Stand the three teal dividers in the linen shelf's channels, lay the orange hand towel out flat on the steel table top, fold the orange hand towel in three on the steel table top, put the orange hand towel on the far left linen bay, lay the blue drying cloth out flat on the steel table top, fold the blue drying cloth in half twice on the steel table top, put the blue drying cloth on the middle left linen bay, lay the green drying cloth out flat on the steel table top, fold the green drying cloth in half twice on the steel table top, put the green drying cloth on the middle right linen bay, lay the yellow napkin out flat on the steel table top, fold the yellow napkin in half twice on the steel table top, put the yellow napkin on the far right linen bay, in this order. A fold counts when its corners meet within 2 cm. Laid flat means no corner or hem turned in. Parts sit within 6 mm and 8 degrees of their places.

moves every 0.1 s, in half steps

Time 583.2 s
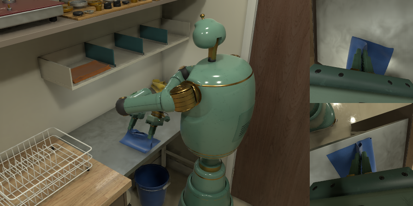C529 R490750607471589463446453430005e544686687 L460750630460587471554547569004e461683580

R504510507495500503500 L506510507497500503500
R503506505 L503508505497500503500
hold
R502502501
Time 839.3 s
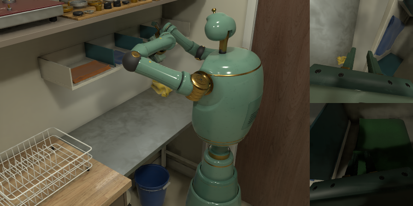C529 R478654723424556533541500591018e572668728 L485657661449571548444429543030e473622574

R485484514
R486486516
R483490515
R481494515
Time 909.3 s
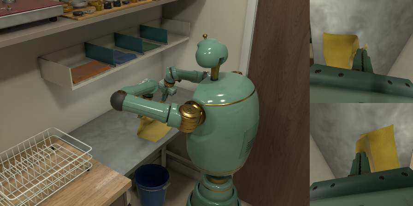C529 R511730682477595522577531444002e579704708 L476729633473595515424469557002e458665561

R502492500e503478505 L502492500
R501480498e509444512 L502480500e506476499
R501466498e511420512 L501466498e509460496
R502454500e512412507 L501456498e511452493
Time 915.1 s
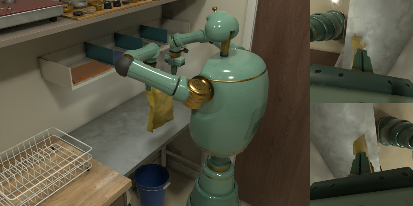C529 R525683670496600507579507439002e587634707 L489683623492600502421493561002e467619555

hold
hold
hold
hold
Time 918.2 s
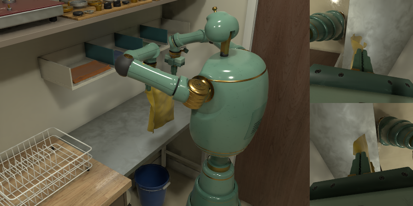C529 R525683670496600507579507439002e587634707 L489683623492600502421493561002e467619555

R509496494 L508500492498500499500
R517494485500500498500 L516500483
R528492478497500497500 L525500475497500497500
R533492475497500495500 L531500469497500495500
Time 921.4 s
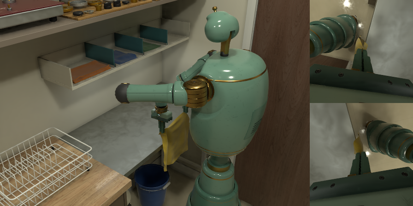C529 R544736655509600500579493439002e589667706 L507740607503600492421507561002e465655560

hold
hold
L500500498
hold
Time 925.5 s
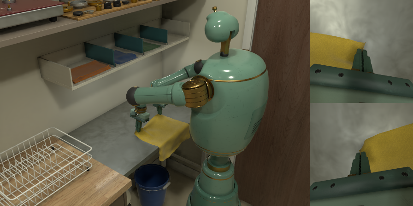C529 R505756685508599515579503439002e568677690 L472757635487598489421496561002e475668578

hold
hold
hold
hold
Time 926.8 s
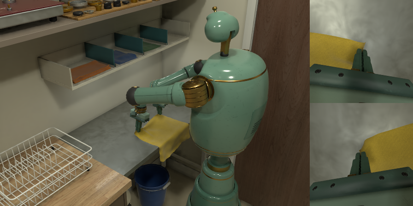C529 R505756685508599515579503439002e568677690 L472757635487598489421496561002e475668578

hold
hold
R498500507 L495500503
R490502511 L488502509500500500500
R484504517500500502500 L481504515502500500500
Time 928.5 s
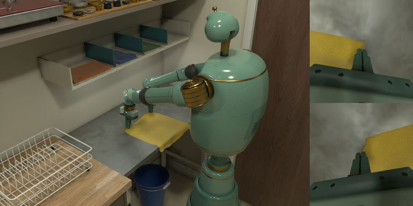C529 R490759698503599512579505439002e554678674 L455759648488599494421495561002e490675592

R500500502
hold
hold
hold
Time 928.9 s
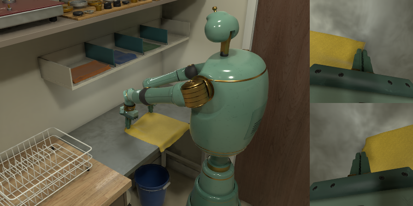C529 R490760698503599513579505439002e554678674 L455759648488599494421495561002e490675592

hold
hold
hold
hold
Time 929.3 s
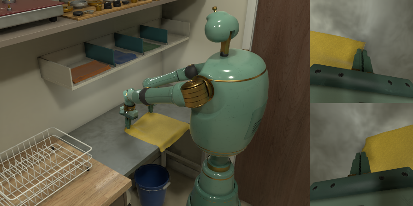C529 R490760698503599513579505439002e554678674 L455759648488599494421495561002e490675592

B502500500
B507500499
L498500499 B512500499
B516500499
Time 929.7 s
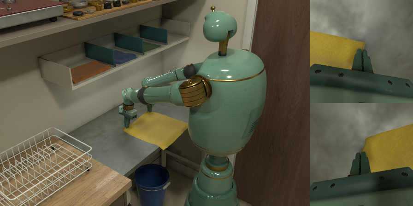C529 R488760700503599513579505438002e552678676 L453759651488599494421495562002e488675594

B519500499
B521500499
B521500499
B519500498
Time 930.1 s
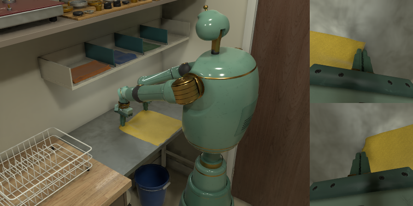C529 R482760705503599513578505438002e545678681 L447759656488599494421495562002e481675599

B517499498
B515499499
B511500500
hold
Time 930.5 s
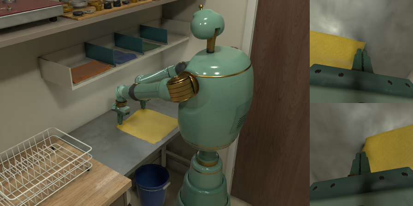C529 R477760710503599512578505438002e541678685 L442760661488599494422495562002e476675604

hold
hold
hold
hold
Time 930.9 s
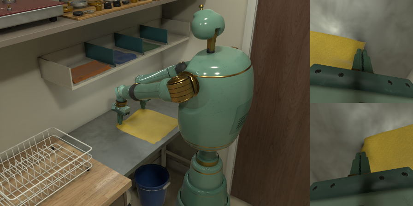C529 R477760710503599513578505438002e541678685 L442759661488599494422495562002e476675604

hold
hold
R502498500 L502498500
hold
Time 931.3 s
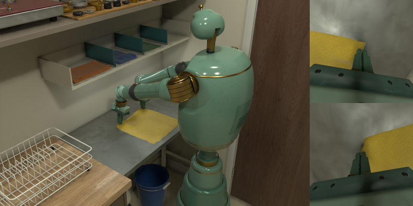C529 R477760710503599513578505438002e541678685 L442759661488599494422495562002e476675604

R500498500 L500498498
Re508506516 Le481500488
Re514512530 L500496498e469504483
R502498501e515518535 Le464508482
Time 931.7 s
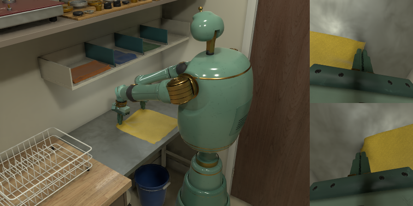C529 R477759709503599513578506438002e542679688 L442759661488599494422494562002e473676602

Re515520535 Le465508484
Re513522536 Le465510484
Re512522532 Le467512486
Re509520529 L500498498e472512489
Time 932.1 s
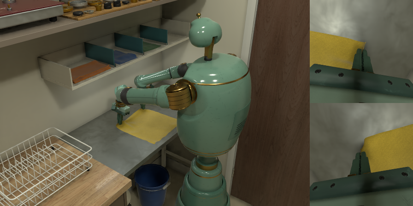C529 R477759710503599513578506438002e545684696 L442759661488599494422494562002e465678599

R502498500e506516523 Le477510491
R502500500e504514515 L500500498e484508494
R502500501e502508510 Le491506496
hold
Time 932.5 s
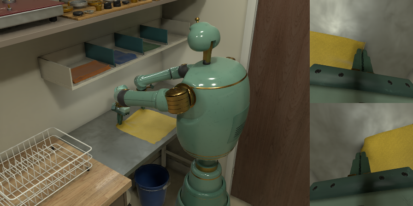C529 R477760710503599513578506438002e546687700 L442759661488599494422495562002e461680597

hold
hold
R500500500 L502500500
hold
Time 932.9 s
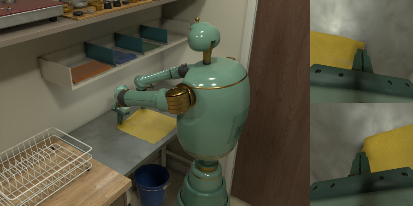C529 R477759710503599513578505438002e546687700 L442759661488599494422495562002e462680597

hold
hold
R502500500498500500500 L498502499500500498500
R500502502 L496502501501500498500
R499504504498500499500 L495504503501500498500
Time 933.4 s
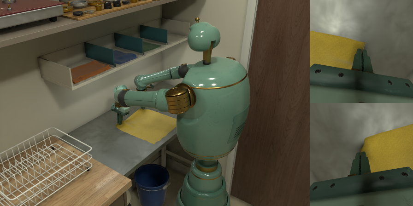C529 R477760710503599512578505438002e546687700 L442760661489599494422496562002e462681597

R497504503496498499500 L493506504501500496500
R497506505494498500500 L491506506500500494500
R499508504494500500500 L492506508500500494500
R499508504496500501500 L491506506501500496500
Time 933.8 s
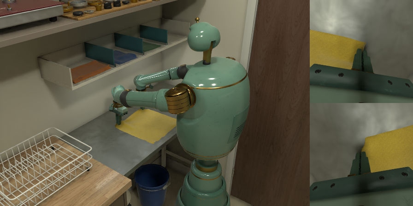C529 R476761711504600507579502438002e544688697 L440761662494600495421499562002e465683600

R499506504496500501500 L491506504501500496500
R499504502 L493502504501498498500
R499502502498500500500 L497502503501498498500
hold
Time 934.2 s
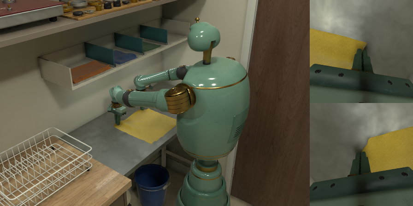C529 R476762711503600505579500438002e543688696 L438762664497600496421500561002e468684603

hold
L500498498
hold
R500498502500500500515 L500498498500500502515
R499496502 L498498500
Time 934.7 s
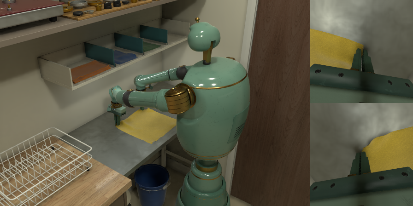C529 R476762712503600504579500438010e543688696 L438762663497600496421500561017e467684603

R496494501498498500523 L497496503500500500516
R497494503 L497494503501500498500
R495494503498500500517 L497494503501502498517
R494494501 L495496503
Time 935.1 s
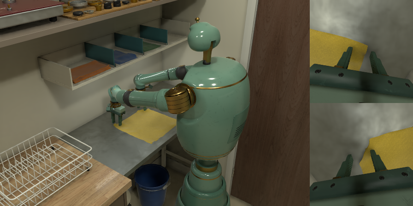C529 R475761712503600503579500439050e541688695 L437761664498600497421500561050e469684604

R494496501 L497496503502500500500
L499496502
R500498500
hold
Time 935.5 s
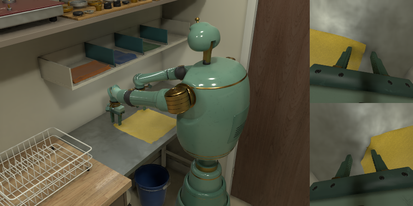C529 R474761712503600503579500439050e540687694 L436761665498600497421500561050e469684605

hold
R500488500500500502503 L500490498500500500503
R500478500500500502496 L500478498500500500496
R502474500500500500500 L501472498
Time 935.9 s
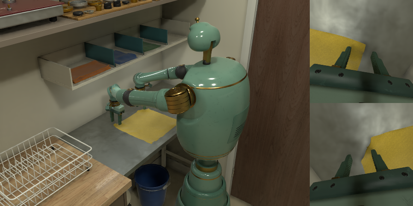C529 R474759713502600503579500439046e542687696 L436759664498600497421500561047e468683604

R502476500 L503474497
R502484500 L501484496
hold
hold
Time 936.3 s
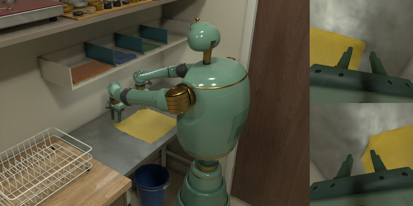C529 R474756713502600503579500439046e542685697 L436755664498600497421500561046e465681601

hold
hold
hold
R493498489
R486498479
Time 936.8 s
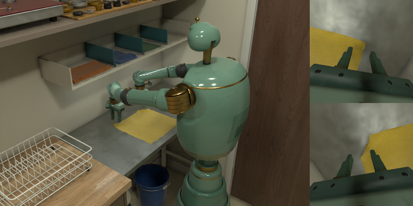C529 R473756711502600503579500439046e542685697 L436755664498600497421500561046e465681601

R482500470
R479504466500500500503
R478506462
R479508466500500500495
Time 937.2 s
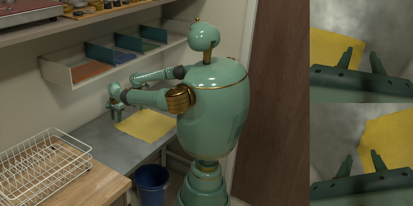C529 R469757704502600503579500439048e538686691 L436755664498600497421500561046e465681601

R485512473
R489516482
R494520491
R497524497
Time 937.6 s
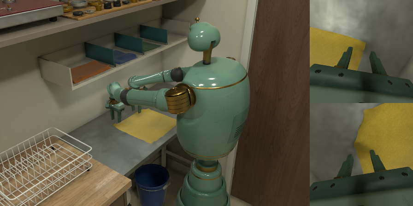C529 R466761701502600503579500439044e534687685 L436755664498600497421500561046e465681601

R500524500
R502518501
R502510500
hold
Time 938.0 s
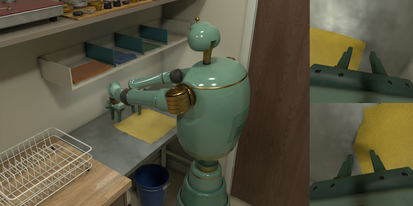C529 R467764701502600503579500439044e532688681 L436755664498600497421500561046e465681601

hold
R502502500500500500496
R503502497500500498491
R505504497
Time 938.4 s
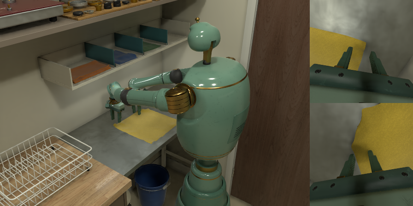C529 R467764700503600502579499439035e532688681 L436755664498600497421500561046e465681601

R507502496500502498494
R509502496
R507502496500500500495
R505502495
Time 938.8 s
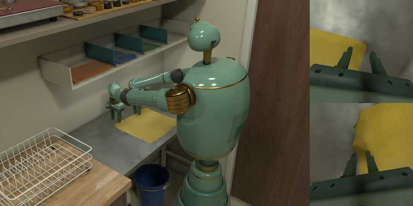C529 R468764700504600502579498439024e534688684 L436755664498600497421500561046e465681601

R505502495500500500495
R507502494
R507502496500500498494
R508502498
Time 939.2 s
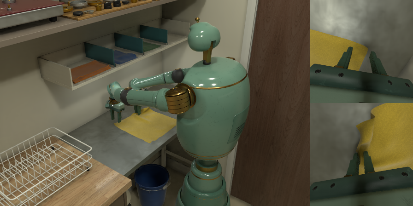C529 R469764699504600502579498439013e535689686 L436755664498600497421500561046e465681601

R507504496500500500496
R507504496
R507504496500500500495
R509502496
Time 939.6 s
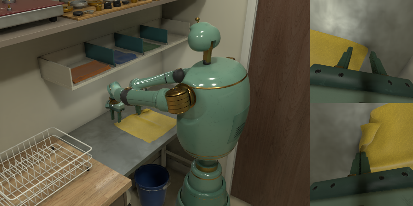C529 R470764698504600502579498439002e537690688 L436755664498600497421500561046e465681601

R509502494 L500500500
hold
R504502499
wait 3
R500496502
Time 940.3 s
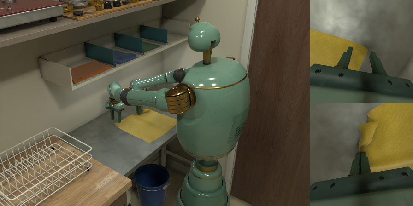C529 R471764698504600502579498439002e538690689 L436755664498600497421500561046e465681601

R499490502502500501500
R497480503507500502500
R497472503509500504500e507482519
R496468501509500504500e508480523
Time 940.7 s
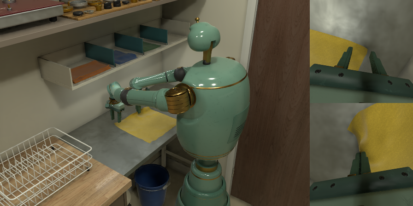C529 R470761698503600505579501439002e539688692 L436755664498600497421500561046e465681602

R499466502509500504500e510482522
R500464500511500503500
R502462500515502500500
R505468497514502498500
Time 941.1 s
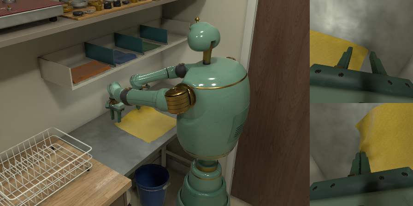C529 R470753698500599515579509439002e541684696 L436755664498600497421500561046e465681601

R503470497513500501500
R503478497508500500500
R503484497506500499500
R501490498
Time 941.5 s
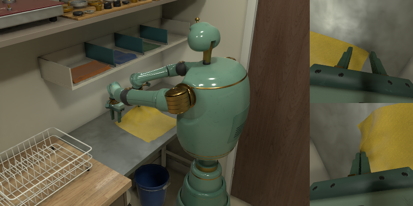C529 R470748698500598522578514440002e541682697 L436755664498600497421500561046e465681601

hold
hold
hold
hold
R502504500
